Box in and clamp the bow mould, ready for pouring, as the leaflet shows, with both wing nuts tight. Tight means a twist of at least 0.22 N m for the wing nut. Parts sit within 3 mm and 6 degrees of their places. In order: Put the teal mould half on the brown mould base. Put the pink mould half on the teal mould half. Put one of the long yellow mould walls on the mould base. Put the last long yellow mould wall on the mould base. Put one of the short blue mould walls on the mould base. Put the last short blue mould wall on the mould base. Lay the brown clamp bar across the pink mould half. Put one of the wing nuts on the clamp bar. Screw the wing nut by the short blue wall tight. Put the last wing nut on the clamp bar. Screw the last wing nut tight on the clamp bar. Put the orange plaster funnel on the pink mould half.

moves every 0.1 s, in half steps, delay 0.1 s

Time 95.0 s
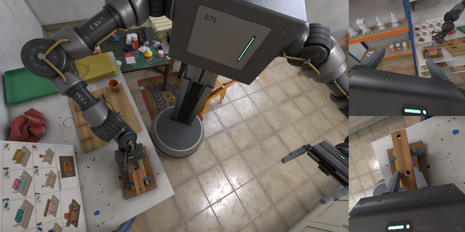C563 R487688274515590459406500466038e432593336 L607603259413528460472539588110e706610331

R500514502
R500518502
R501520504
R501522504
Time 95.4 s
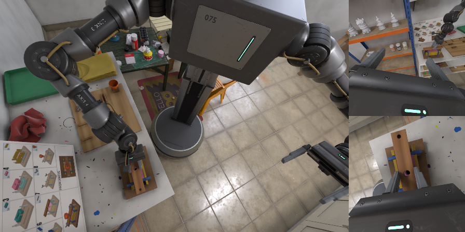C563 R487691274515590460406500466038e432594335 L607603259413528460472539588110e706610331

R500520502
R500520502
R501518504
R501514504
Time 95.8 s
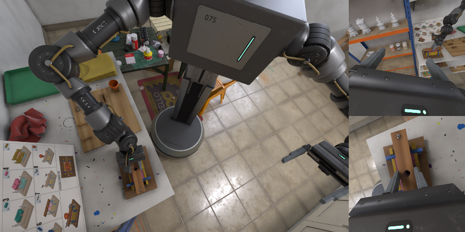C563 R487694274515590459406500466038e433597336 L607603259413528460472539588110e706610331

R500510502
R500506502
hold
R501502504
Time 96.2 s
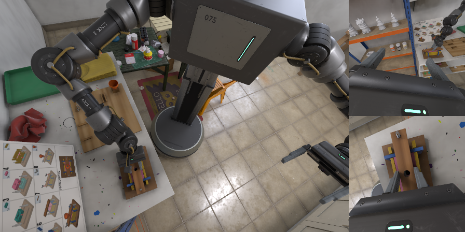C563 R487696274515590460406500466038e434599336 L607603259413528460472539588110e706610331

hold
hold
R500502502
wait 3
R500502502498500500515
hold
hold
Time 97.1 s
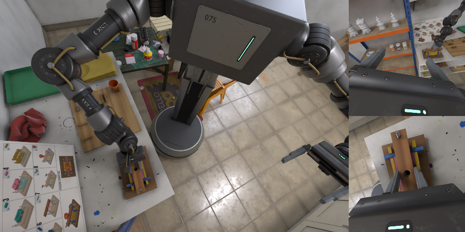C563 R487696274514590460406500466038e434599335 L607603259413528460472539588110e706610331

hold
hold
hold
R500488502e505488491
R499476504
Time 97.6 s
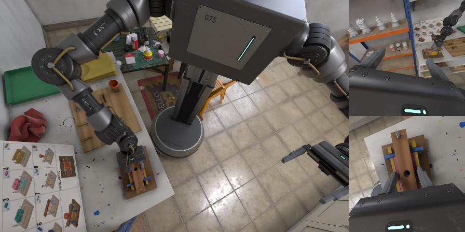C563 R487696274514590459406500466053e434599336 L607603259413528460472539588110e706610331

R488456514502498502503
R472446529504498501496
R446452552507498503500
R423472574511498504493
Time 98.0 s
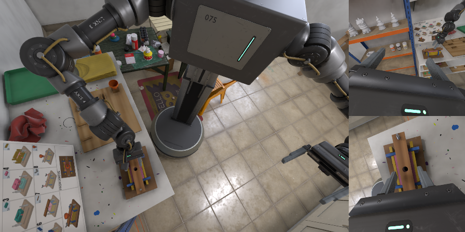C563 R483688278514591461406500465052e431593337 L607603259413528460472539588110e706610331

R411494586513496504500
R409510586513496504500e452482565
R409520586513496506500e458488564
R409522584511496506496e464490563
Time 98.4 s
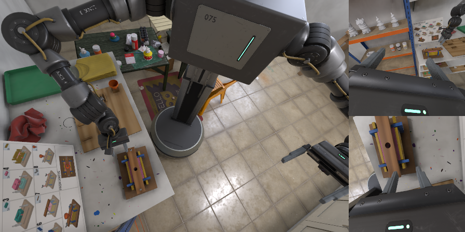C563 R466687294512594468407500463048e420587350 L607603259413528460472539588110e706610331

R411520586511496506500
R409520586511496506500
R409522586513498506500
R407522587513498504496
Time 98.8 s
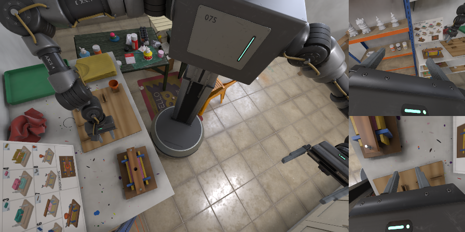C563 R449690310509597476408499461044e412585365 L607603259413528460472539588110e706610331

R409522586513496504500
R409522586513496506500
R411522586511496506500
R409522586511498506496
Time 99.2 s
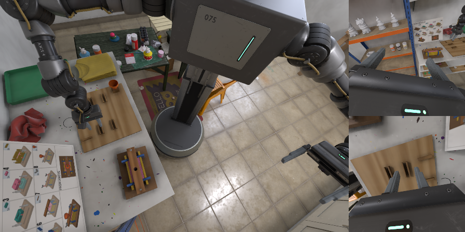C563 R431695326506599485409499459040e407584379 L607603259413528460472539588110e706610331

R409520586511496506500
R409520584513496506500
R412520582513496506500e498506535
R420518577511498504497e499512531
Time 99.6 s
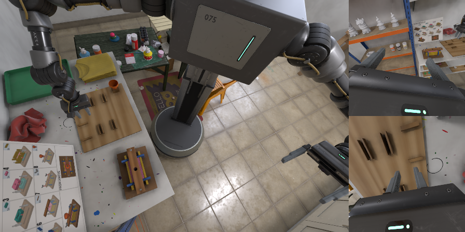C563 R413698343503600493410500456036e406583391 L607603259413528460472539588110e706610331

R432516566509498505500
R444512552507498503500
R463508535505498503500
R479506522
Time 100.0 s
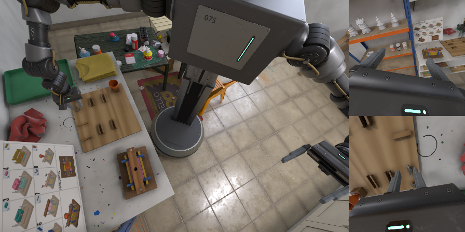C563 R400701355501600499411500455033e405585398 L607603259413528460472539588110e706610331

R492504512
R497502507
R499502504
hold
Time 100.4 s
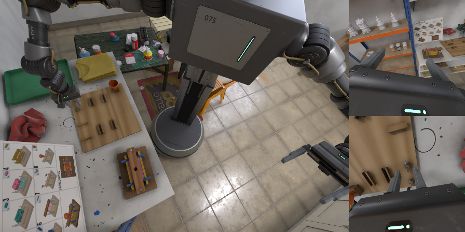C563 R398701357500600499411500455033e405585399 L607603259413528460472539588110e706610331

hold
hold
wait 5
R502512500502500500497
R504524499502500502490
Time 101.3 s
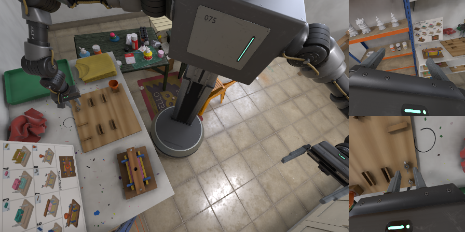C563 R398702357500600499411500455033e405585399 L607603259413528460472539588110e706610331

R504540499
R502548502
R502544502
R502532502
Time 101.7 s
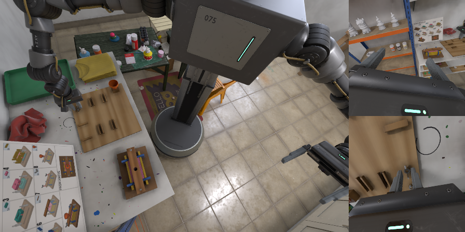C563 R398709356500600501411500455023e406588395 L607603259413528460472539588110e706610331

hold
R500506502500500500505
hold
R500500502500500500482
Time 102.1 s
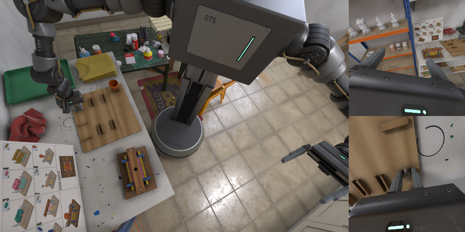C563 R398712356500600501411500455028e407591392 L607603259413528460472539588110e706610331

hold
hold
hold
hold
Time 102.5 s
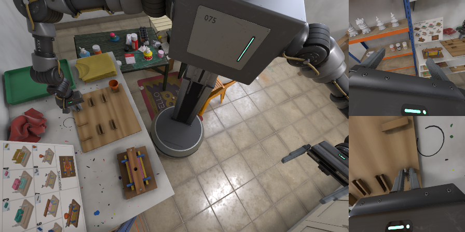C563 R398712356500600501411500455015e407591392 L607603259413528460472539588110e706610331

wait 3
R503490504
R504478501
R517464491500496500500
R534458476500488500500
R560456457500478500500
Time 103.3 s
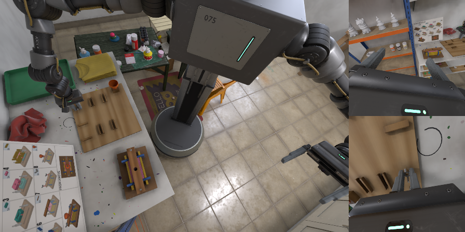C563 R399708356500600501411500454015e406589394 L607603259413528460472539588110e706610331

R580460444500472500500
R592466434500468500500
R594470433500466500500e511496419
R594474431500466500500
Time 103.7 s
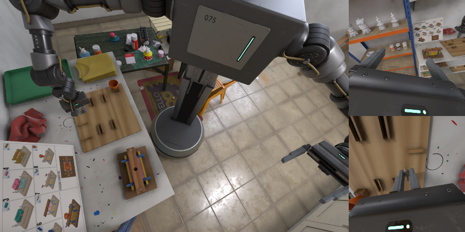C563 R413700345499600500420500440015e406586390 L607603259413528460472539588110e706610331

R596474431500466500500
R596474433500466498500
R598474433500466500500
R596474433500466500500
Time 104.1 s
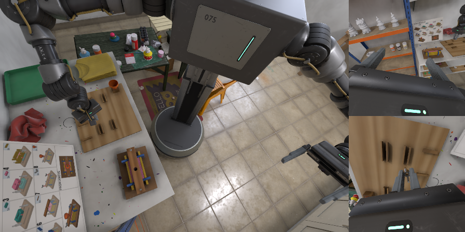C563 R432695331499600500437500423015e409585374 L607603259413528460472539588110e706610331

R596474431500464500500e546496389
R596474431500466500500e552492390
R596474431500466500500e558488391
R598474433502466500500
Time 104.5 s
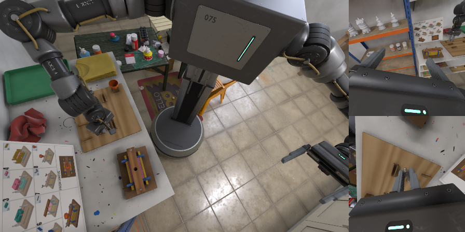C563 R450689317499600500456499410015e416584355 L607603259413528460472539588110e706610331

R596476433500466500500
R592480436500466500500
R581490442500470500500
R567502452500476500500
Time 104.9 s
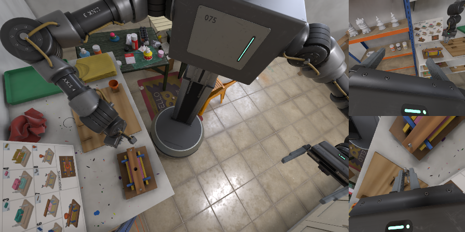C563 R469685304499600500478500402015e428582337 L607603259413528460472539588110e706610331

R549514467500484498500
R526520483498490498500
R510520496
R501514504
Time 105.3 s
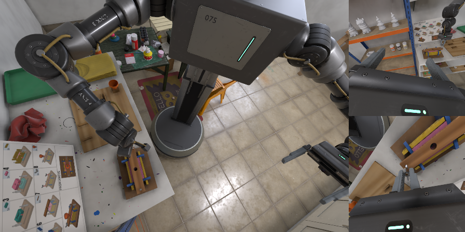C563 R479686296500600500491500400015e437584328 L607603259413528460472539588110e706610331

R499508504
hold
R500502502
hold
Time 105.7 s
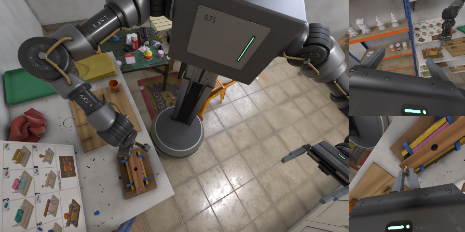C563 R479688296500600500491500400015e438585328 L607603259413528460472539588110e706610331

hold
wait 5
R503504506
R503508506500502500500
R503514506
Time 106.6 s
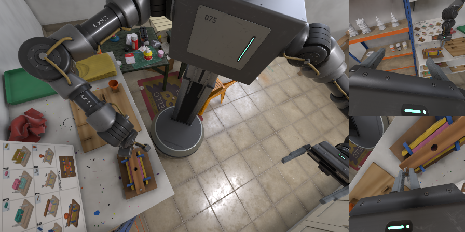C563 R479688296500600500491500400015e438585328 L607603259413528460472539588110e706610331

R503516504
R503518504
R500516502
R500514502
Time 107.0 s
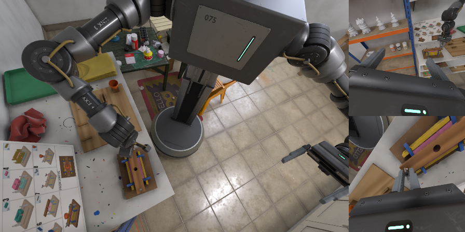C563 R479691297500600500490500400015e438588328 L607603259413528460472539588110e706610331

R500512502
hold
hold
hold
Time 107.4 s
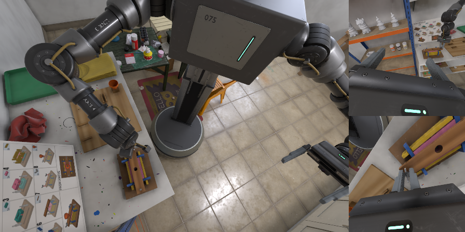C563 R479693297500600500490500400015e439589328 L607603259413528460472539588110e706610331

R500502502500516500500
R500502502500538500500
R500502502500574500500
R500502502500600500500
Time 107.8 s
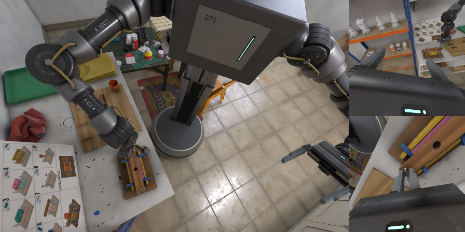C563 R479693296500600500474500403015e438590328 L607603259413528460472539588110e706610331

R500502502500616500500e501522506
R500502502500620498500
R500502502500622498500
R500502502500622500500
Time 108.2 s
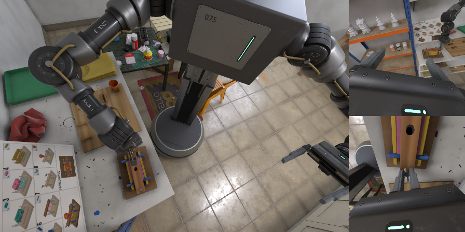C563 R479693296500600500414500449015e437593330 L607603259413528460472539588110e706610331

R501502504500622500500
R501502504500620500500
R501502504500620500500e503522506
R501502504500620500500e506506497
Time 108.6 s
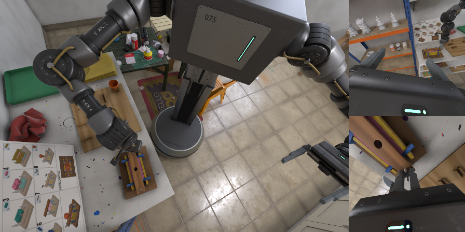C563 R479693296500600500404500527015e437599333 L607603259413528460472539588110e706610331

R501502504500622500500e505500495
R501502504500622500500
R501502504500620498500e504502497
R501502506500620498500
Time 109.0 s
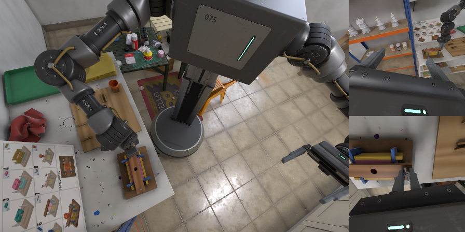C563 R479693296500600500455500589015e436600334 L607603259413528460472539588110e706610331

R503502506500620500500e505496493
R503502506500622500500e507500493
R503502504500620500500
R503502504500620498500e505500495
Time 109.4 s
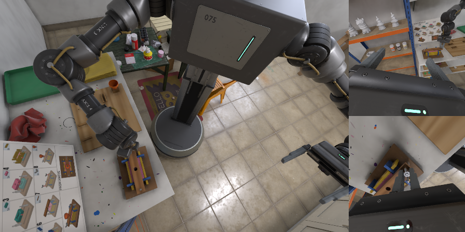C563 R479693297500600500534501594015e436599334 L607603259413528460472539588110e706610331

R503502504500620498500
R503502504500622498500e505500495
R503502504500622500500e507500493
R505502503500622500500
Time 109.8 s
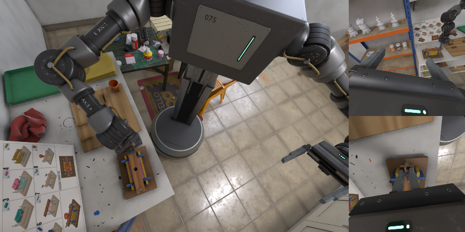C563 R479693297500600500592500540015e436600334 L607603259413528460472539588110e706610331

R504502501500620498500
R502500502500612498500e505518503
R502500502500576498500
hold
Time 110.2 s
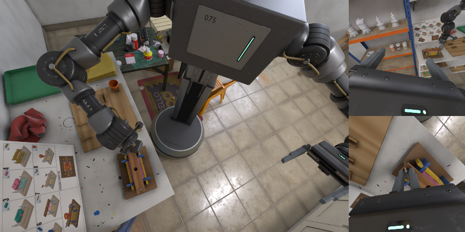C563 R479693297500600500594500465015e436602334 L607603259413528460472539588110e706610331

hold
hold
R502500502500498500535
R502500502500494500500
R500502502500484500500
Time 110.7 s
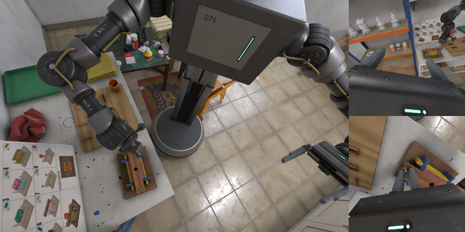C563 R479693297500600500591500458015e436602335 L607603259413528460472539588110e706610331

R500502500500466500500
R500502502500434500500
R500500502500406500500
R501500504500388500500e506478487
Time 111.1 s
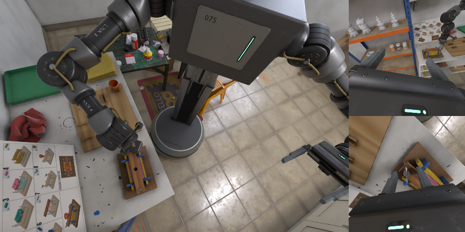C563 R479694297500600500598500480050e437602334 L607603259413528460472539588110e706610331

R501500504500384500500
R500500502498382500500
R500502502500384500500e508478485
R500500502500382500500
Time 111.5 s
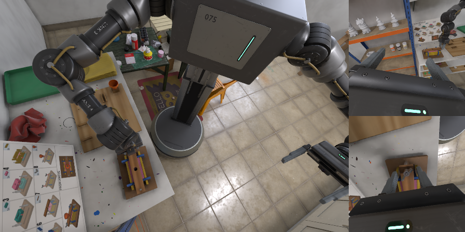C563 R479693297500600500584500554050e437597332 L607603259413528460472539588110e706610331

R500500502500382500500
R501500504500384500500
R501500504500384500500e511478484
R500500502498384500500
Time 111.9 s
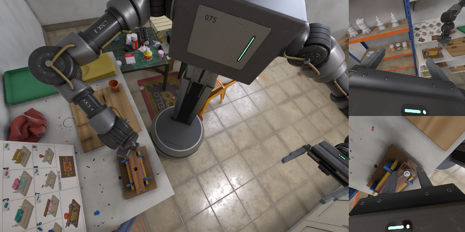C563 R479693297500600500521500598050e437593330 L607603259413528460472539588110e706610331

R500500502498382500500
R501502504500382500500e515476481
R500500502500382500500
R500500502500384500500
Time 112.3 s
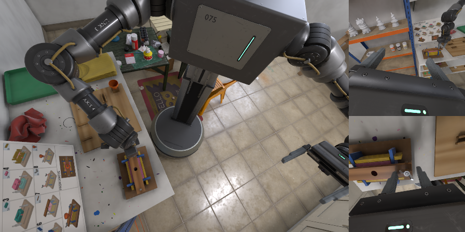C563 R479693297500600500445500583050e439588328 L607603259413528460472539588110e706610331

R501500504498384500500
R500500502498384500500e509496492
R501502504500384500500
R500502502500384500500e506506497
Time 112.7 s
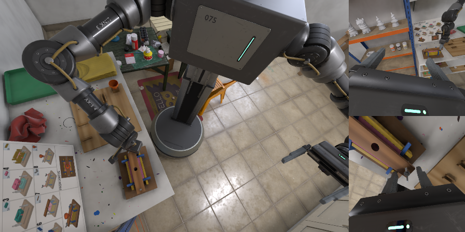C563 R479693297500600500402500520050e440584326 L607603259413528460472539588110e706610331

R500502502500382500500
R500500502498382500500e502508500
R500500502498384500500
R501500504500384500500e504504497
